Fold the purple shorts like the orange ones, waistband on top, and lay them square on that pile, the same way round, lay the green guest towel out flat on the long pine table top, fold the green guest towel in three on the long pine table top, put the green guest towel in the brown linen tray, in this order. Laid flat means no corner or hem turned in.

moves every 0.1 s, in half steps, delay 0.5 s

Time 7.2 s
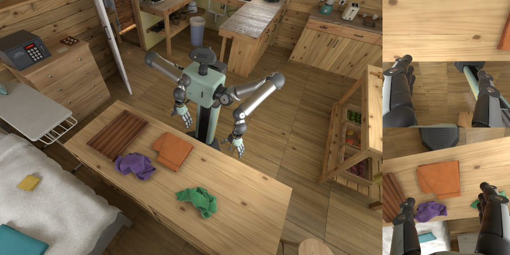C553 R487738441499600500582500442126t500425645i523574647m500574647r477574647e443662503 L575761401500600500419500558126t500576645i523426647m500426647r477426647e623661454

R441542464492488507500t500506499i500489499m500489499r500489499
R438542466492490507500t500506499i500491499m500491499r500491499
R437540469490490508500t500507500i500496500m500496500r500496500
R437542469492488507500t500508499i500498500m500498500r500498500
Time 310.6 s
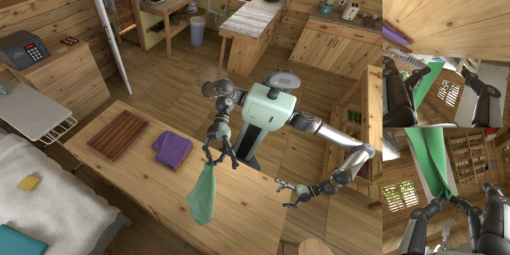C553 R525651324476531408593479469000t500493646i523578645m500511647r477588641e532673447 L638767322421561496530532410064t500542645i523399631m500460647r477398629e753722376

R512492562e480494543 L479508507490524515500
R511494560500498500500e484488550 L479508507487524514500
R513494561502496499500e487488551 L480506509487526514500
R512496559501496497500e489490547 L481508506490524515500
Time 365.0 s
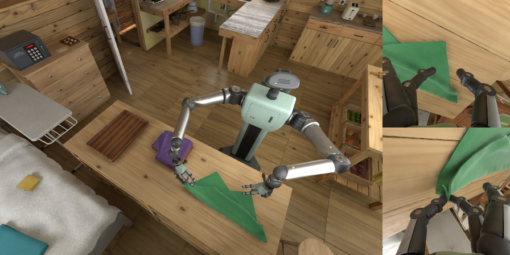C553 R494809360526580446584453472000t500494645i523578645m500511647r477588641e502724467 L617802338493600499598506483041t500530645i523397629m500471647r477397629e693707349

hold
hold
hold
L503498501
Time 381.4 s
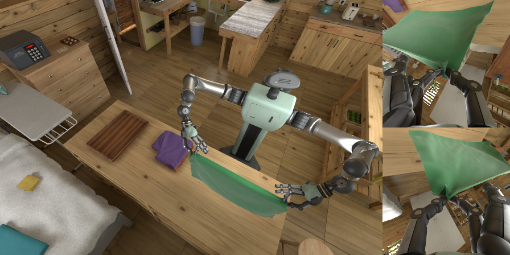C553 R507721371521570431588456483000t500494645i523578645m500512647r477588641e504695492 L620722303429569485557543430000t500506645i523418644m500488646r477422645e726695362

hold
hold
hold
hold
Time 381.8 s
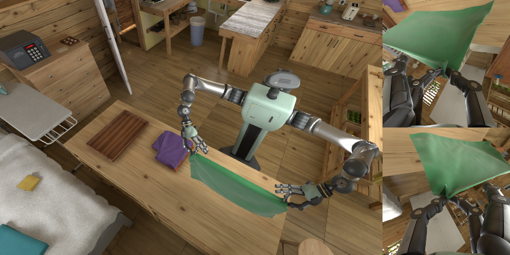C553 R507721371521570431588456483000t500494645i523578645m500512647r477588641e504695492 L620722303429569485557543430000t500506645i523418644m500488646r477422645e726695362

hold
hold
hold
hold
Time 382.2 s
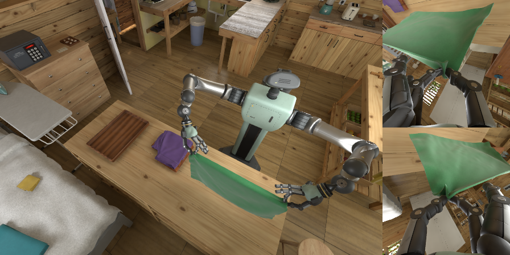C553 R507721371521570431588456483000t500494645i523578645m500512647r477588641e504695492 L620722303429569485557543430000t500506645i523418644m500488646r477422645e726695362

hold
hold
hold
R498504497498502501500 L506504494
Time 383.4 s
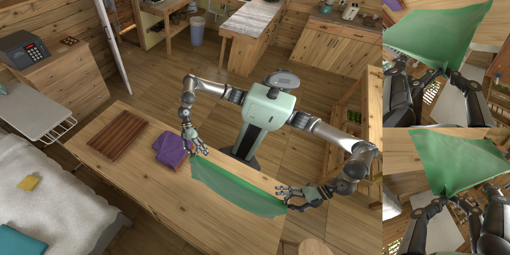C553 R508723368520569430588457483000t500494645i523578645m500512647r477588641e504695490 L621723301429569484557543430000t500506645i523418644m500488646r477422645e726696361

R504520466496502505500 L513522461494496501500
R504518466 L511522462494496501500
R503518469496502505500e505500472 L512522464496498500500
R503518469496502505500 L514522463496498500500
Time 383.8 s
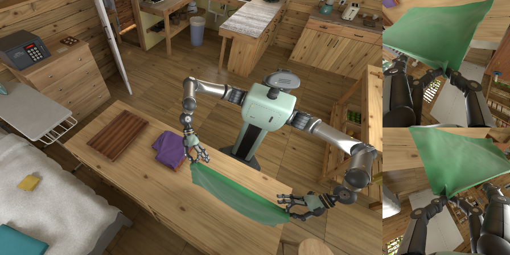C553 R509727359518568429589458484000t500494645i523578645m500512647r477588641e504696485 L622728292428567482556541428000t500506645i523418644m500488646r477422645e725697360

R504520470497502504500 L514522463494498501500
R500518475497502502500 L510516469
R497512483497502502500 L508512477498496501500
R494506494
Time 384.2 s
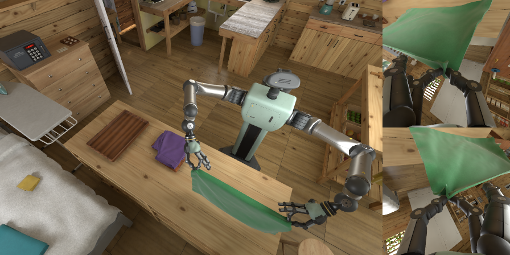C553 R511732351516566427590460484000t500494645i523578645m500512647r477588641e504697479 L624732284428566479557539427000t500506645i523418644m500488646r477422645e723699359

R495502503
L507498501
hold
hold
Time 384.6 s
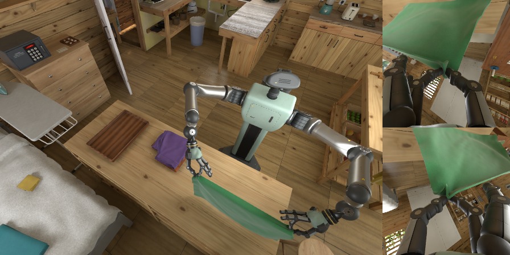C553 R512735344514565425591462485000t500494645i523578645m500512647r477588641e505698474 L625737276427565477556537426000t500506645i523418644m500488646r477422645e721700357

hold
hold
R496500505
hold
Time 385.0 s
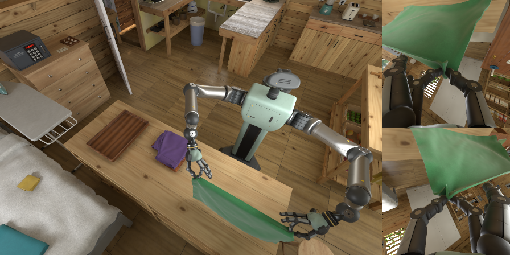C553 R512736342514564424591462485000t500494645i523578645m500512647r477588641e505698473 L625737275427564476557538427000t500506645i523418644m500488646r477422645e720701357

hold
hold
R499512510503502501500 L507512505
R503528517504502500500 L511526512501498497500
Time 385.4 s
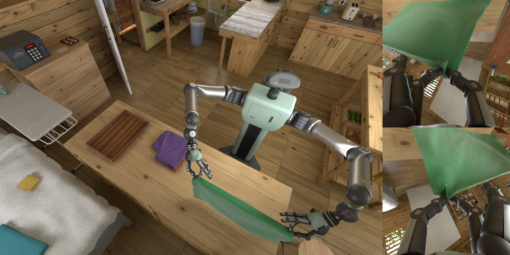C553 R512736342514564424591462485000t500494645i523578645m500512647r477588641e505698473 L625737275427564476557538427000t500506645i523418644m500488646r477422645e720701357

R506542524506502499500 L516542521503498494500
R509552529507504501500 L517550527505496493500
R510556535509504500500 L519554531505496493500
R512556539509502500500e493512516 L522554531505496493500
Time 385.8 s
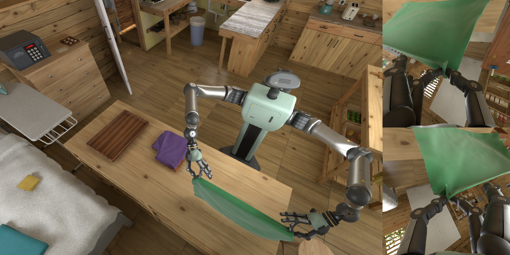C553 R512736342514564424591462485000t500494645i523578645m500512647r477588641e505698473 L625737275427564476557537427000t500506645i523418644m500488646r477422645e720701357

R513554541509502500500 L526552534505496493500
R514552542508504498500 L528552537508498493500
R517552543510502497500 L529550539508498493500
R518550545511502499500 L530546538507498492500
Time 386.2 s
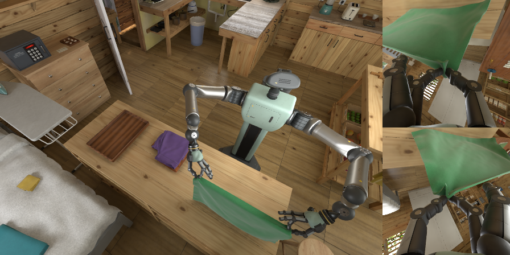C553 R515744346513567427591463482000t500494645i523578645m500512647r477588641e504701475 L627745279429567477559537428000t500506645i523418644m500488646r477422645e724704357

R521546546511502499500 L530544538507498492500
R519544547510502497500 L530542541506498494500
R520544548510502497500 L530542543506496494500e522508515
R521542550509502500500e496508518 L530542543507496492500
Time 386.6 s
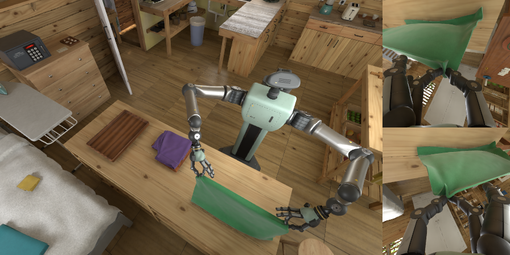C553 R519756353513571430590462479000t500494645i523578645m500512647r477588641e502704479 L631756286433571479561537430000t500506645i523418644m500488646r477422645e730708359

R521540550509502500500 L529540544507498492500
R521540550510502497500 L531542547507498492500
R521542550510502497500 L531542547505498493500
R521542550511502499500 L531542547506498494500
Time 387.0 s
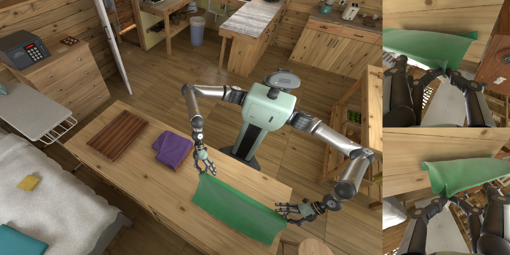C553 R524766362514575435589462475000t500494645i523578645m500512647r477588641e501707483 L637766294436575482563538432000t500506645i523418644m500488646r477422645e736712362

R520542548509502500500 L531540547508498493500
R522542547508502498500 L531540547507498492500
R520544548510502497500e500508509 L531542547507496492500
R518546549511502499500 L531544544507496492500
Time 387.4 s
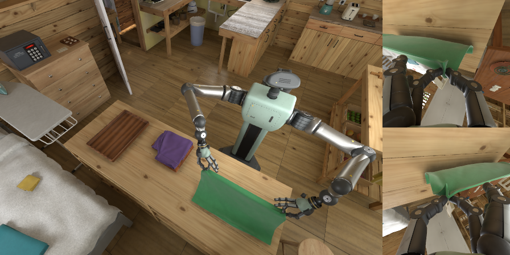C553 R530774371515578440588462472000t500494645i523578645m500512647r477588641e500710487 L642775304440579485566538435000t500506645i523418644m500488646r477422645e741714366

R519544547512502500500 L530544543506498490500
R521544546513502499500 L528542542506498490500
R520546548513502499500 L529544544508498489500
R519546551513502499500 L530546545508498489500
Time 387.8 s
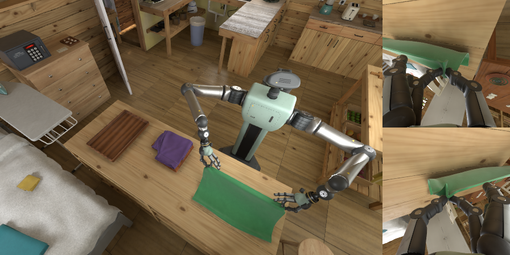C553 R535783381516581444587462469000t500494645i523578645m500512647r477588641e499713491 L648783314444582488568538437000t500506645i523418644m500488646r477422645e747717370

R519544551513502499500 L528544542506496490500
R521542550513502499500 L529544544508496489500
R522544547513502499500e500504491 L529544544507498487500
R523544545513502499500 L528542542507498487500
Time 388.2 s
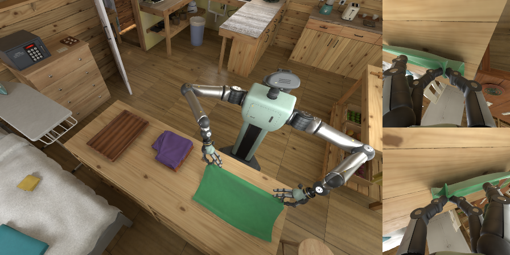C553 R541793390516585450586463466000t500494645i523578645m500512647r477588641e499715492 L653793323449585491571536440000t500506645i523418644m500488646r477422645e750721374

R523542545513502502500 L530542543506496490500
R522544547513502502500 L531542544506496490500
R523544549514502501500 L531542547507498487500
R520542548514502501500 L530540545506498485500
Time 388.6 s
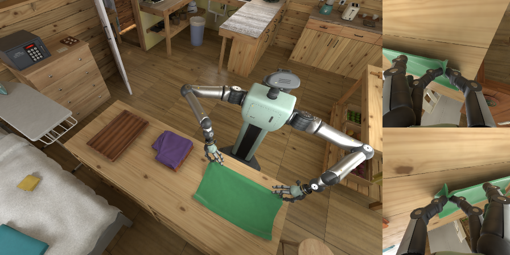C553 R546802399517589458586466461000t500494645i523578645m500512647r477588641e499718493 L659802332455589495574534443000t500506645i523418644m500488646r477422645e753723376

R521542550514502501500 L529540544506498485500
R522540552514502501500 L529540544506498485500
R517532543513500502500 L525532537505498488500
R511524533510500501500e502502478 L519522526504498491500
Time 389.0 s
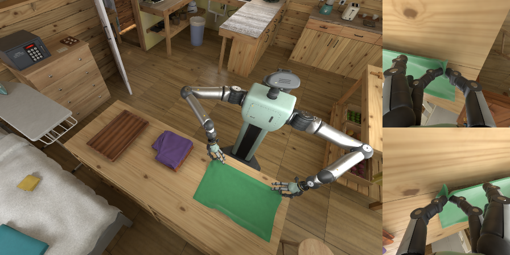C553 R552811408516592465585469458000t500494645i523578645m500512647r477588641e499719490 L664812341461592498577532445000t500506645i523418644m500488646r477422645e754725378

R505514522 L512512514e495496496
R498504513504500503500 L507504505
R495502507
hold
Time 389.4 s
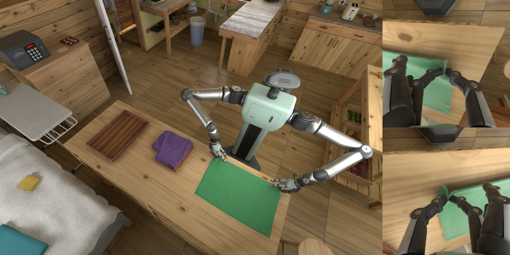C553 R557820417516595474584473454000t500494645i523578645m500512647r477588641e499723487 L670820351470595502581527447000t500506645i523418644m500488646r477422645e755726378

hold
L507498501499500498500
Rt500518489i500502499m500469482r500502499 Lt500483489i500498499m500530484r500498499
Rt500501496i500510495m500487492r500506495 Lt500499496i500490494m500512493r500489494
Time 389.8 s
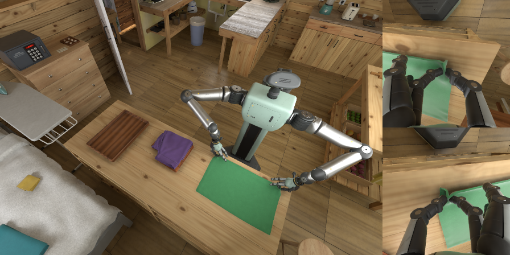C553 R559823421516596478584475453000t500494645i523578645m500512647r477588641e499722484 L671823354473596504582525448000t500506645i523418644m500488646r477422645e754726378

Rt500482499i500519490m500508498r500512490 L504500500t500518500i500484490m500491500r500483490
Rt500478500i500517490m500516499r500511491 Lt500519500m500484500r500481488
Rt500477501i500513491m500519500 Lt500525500i500490493m500482500r500484489
Rt500485501i500506495m500518501r500508493 Lt500516500i500492493m500488501r500490492
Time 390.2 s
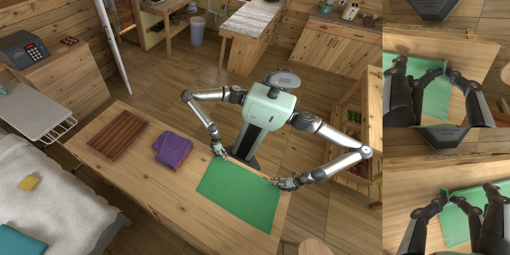C553 R559823421516596478584475452000t500494645i523578645m500512647r477588641e499722484 L672823354473596504582525448000t500506645i523418644m500488646r477422645e754726378

Ri500505496m500507500 Lt500509500
Rm500500501r500506495 Lr500498498
Ri500504497r500506495 Li500497498
Ri500504496
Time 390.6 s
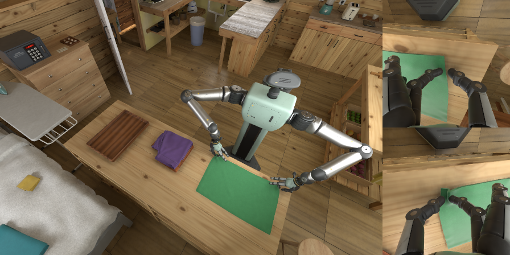C553 R558823421515596479585476452014t500484644i523595636m500516645r477594637e499722484 L672823354473596504582525448015t500516645i523406636m500483646r477408637e755726378

Li500496496
Rt500499500i500504497 Li500498498
hold
Rt500498500
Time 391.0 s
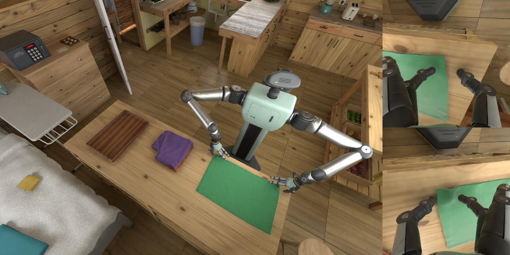C553 R558823422515597479585476452043t500470645i523599633m500532646r477597634e499722484 L672823354474596504582524448042t500531645i523401632m500470647r477398629e754726378

Ri500501499
hold
hold
hold
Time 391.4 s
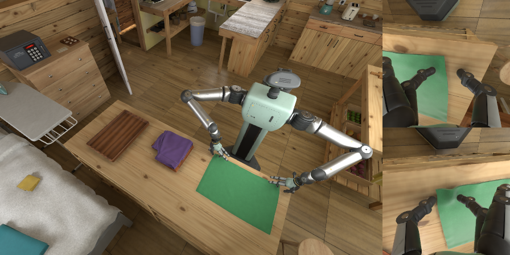C553 R559823422515597479585476452042t500470645i523600632m500529647r477602630e499722484 L672823354474596504582524448042t500531645i523398630m500470647r477397629e754726378

hold
L497498504
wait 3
R497482502503500501500 L503480501501500497500
R492462502507500501500 L504462500
R492452502508500502500t500500501 L506454499500500496500
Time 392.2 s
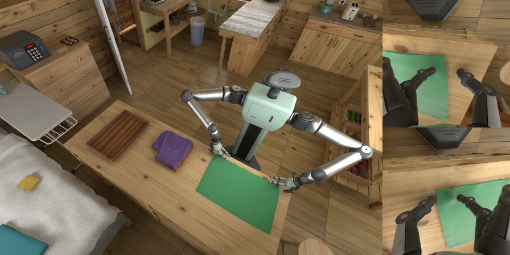C553 R559823422515597479585476452043t500469645i523602629m500529647r477602629e499722484 L672823354474596504582524448042t500531645i523398629m500471647r477397629e754726378

R492454502508500502500t500501500 L506454499500500496500
R493454499508502502500t500501500 L505454497502500495500
R493458499508502502500 L504458495
R496472500505500502500 L502472499501500497500
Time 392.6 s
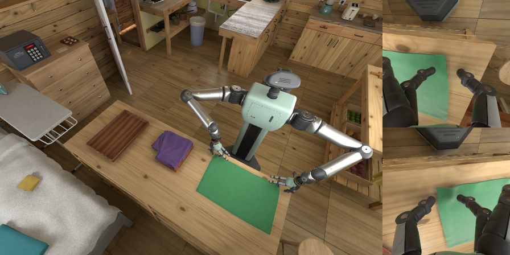C553 R558821422515597480585477452043t500469645i523602629m500529647r477602629e499721483 L672821354475597504582524448042t500531645i523398629m500471647r477398629e754726378

hold
hold
hold
hold
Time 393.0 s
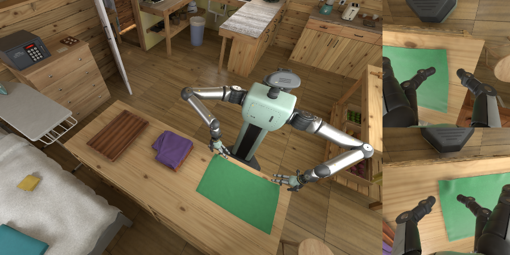C553 R556811422513598486585482450043t500469645i523602629m500529647r477602629e499715482 L674811353478597504583521448042t500531645i523398629m500471647r477398629e755724379

hold
hold
hold
hold
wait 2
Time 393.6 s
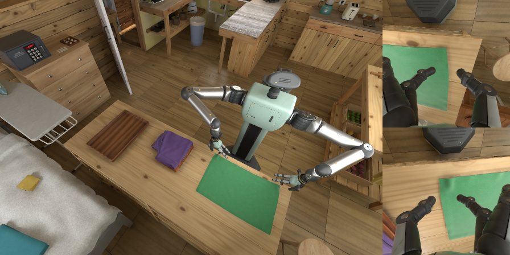C553 R556809422513598488585483450043t500469645i523602629m500529647r477602629e500713482 L674809353478598505583521448042t500531645i523398629m500471647r477398629e755724378

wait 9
R490488490 L484490509
R479478475499500503500 L468480516501500497500
R467470461501500506500 L446470523500500496500
R458466457502500508500 L432464531499500494500
R455464452501500506500 L426460532499500494500
R456466449501502506500e511474471 L427462534501500493500
R457466448500502509500 L426466536501500493500e413458443
R459468452500500509500 L425470537499500494500e406444449
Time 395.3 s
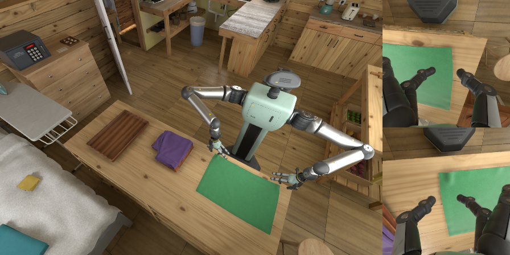C553 R553806418512599488585484450043t500469645i523602629m500529647r477602629e500712481 L669806355480598505583520449042t500531645i523398629m500471647r477398629e752723376

R462472452500500509500 L423472538500500496500e398442456
R463478454500500509500 L425476537502500495500e396440466
R466484455500500509500 L426482539501500493500
R470486455500500509500 L425486542499500494500e388462480
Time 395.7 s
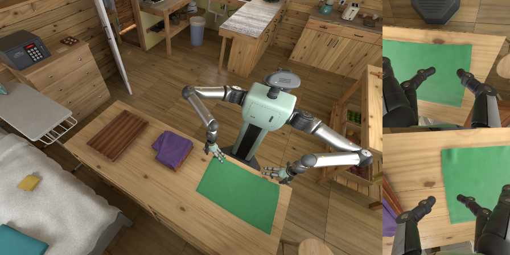C553 R543799407506599489585489449043t500469645i523602629m500529647r477602629e502707476 L653798362485599504584515448042t500531645i523398629m500471647r477398629e738717363

R474488457500500509500e522478461 L423488543500500496500
R476492461499502507500e524472461 L425492542500500496500
R477496462 L428498542
R477500462499500503500 L429500546499500498500
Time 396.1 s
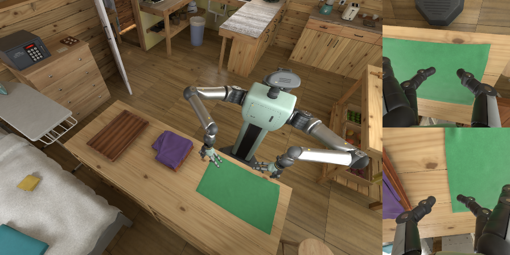C553 R534793396500600490586495449043t500469645i523602629m500529647r477602629e505702469 L637793370490599504585511449042t500531645i523398629m500471647r477398629e717704354

R481506462 L429502546499500498500
R484508463 L428506544499500498500
R486510462500500500500 L426510543
R488512461 L428512544e409504525
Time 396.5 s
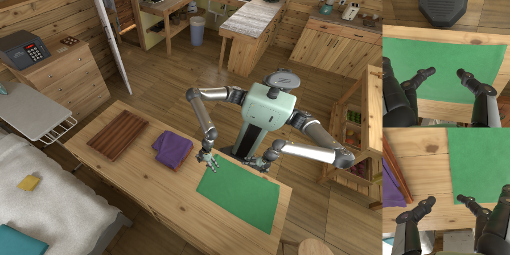C553 R528791387495599491586500449043t500469645i523602629m500529647r477602629e509698461 L620791379494600503586507449042t500531645i523398629m500471647r477398629e692697351

R490512462 L429514546499500498500
R492514465 L429516546
R494516464 L429520546
R497522465 L429524546498500501500
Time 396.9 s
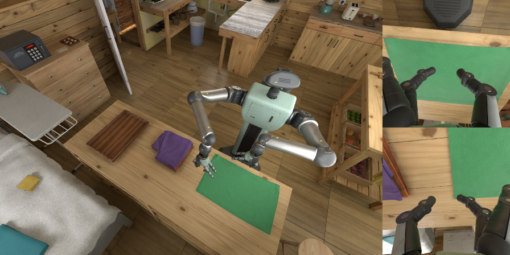C553 R523793378495599491586500449043t500469645i523602629m500529647r477602629e512698454 L604793388496600502586505449042t500531645i523398629m500471647r477398629e670697353

R499526466 L432526547497500499500
R502528467 L437528547
R505530468 L438532546e431522549
R507534471 L438534546500500500500
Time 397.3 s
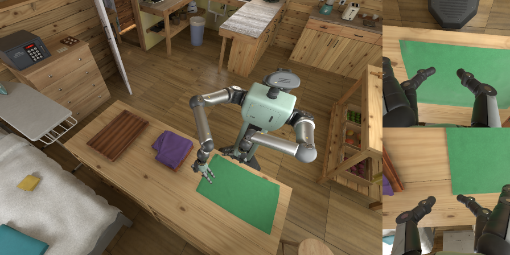C553 R520796370495599491586500449043t500469645i523602629m500529647r477602629e515701447 L588796398498600502586503449042t500531645i523398629m500471647r477398629e651698359

R509536470 L438534548499500498500
R508534473 L443532545
R507528480 L454528537
R507522487 L469522526
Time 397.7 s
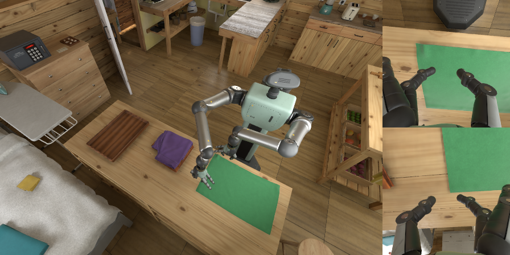C553 R520803362495599491586500449043t500469645i523602629m500529647r477602629e519705440 L573803408499600501586502449042t500531645i523398629m500471647r477398629e633703369

R506510494 L486510512
L499502503498502501500
hold
hold
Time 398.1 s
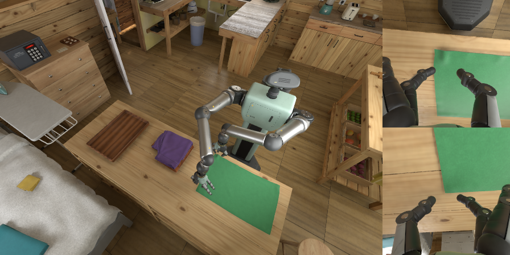C553 R521811356495599491586500449043t500469645i523602629m500529647r477602629e524711433 L560810418500600501586500449042t500531645i523398629m500471647r477398629e619709381

hold
hold
hold
L504498500
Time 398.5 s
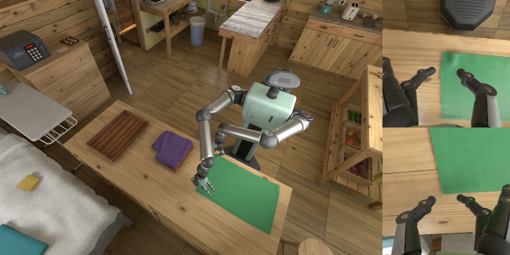C553 R521813354495599491586500449043t500469645i523602629m500529647r477602629e526713430 L557813420500600500586500448042t500531645i523398629m500471647r477398629e615712386

hold
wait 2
R501508502497500502500 L503506501
R503516501495500503500 L504516503
R504526503493500504500 L502528503
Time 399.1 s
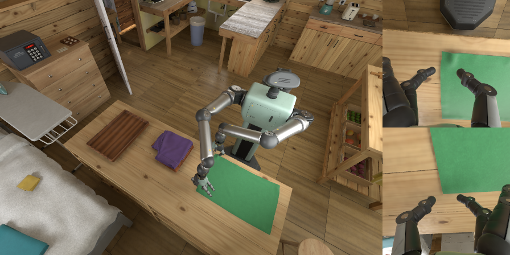C553 R521813354495599491586500449043t500469645i523602629m500529647r477602629e525713431 L557813420500600500586500448042t500531645i523398629m500471647r477398629e616712386

R504532503490500506500 L502534503
R502536503490500506500 L503536505
R504534503490500506500 L505534504
R504530503491500505500 L505528504
R503520498493500504500 L504520503e497508502
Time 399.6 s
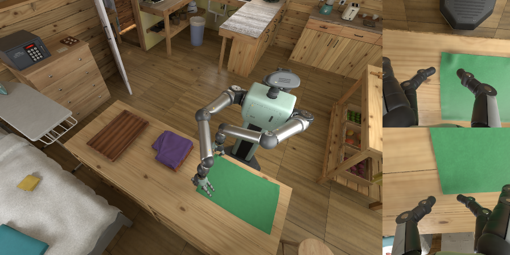C553 R521815354494599489586500449043t500469645i523602629m500529647r477602629e524714431 L557814420500600500586500448042t500531645i523398629m500471647r477398629e615713386

hold
L503502501
Rm500501500
hold
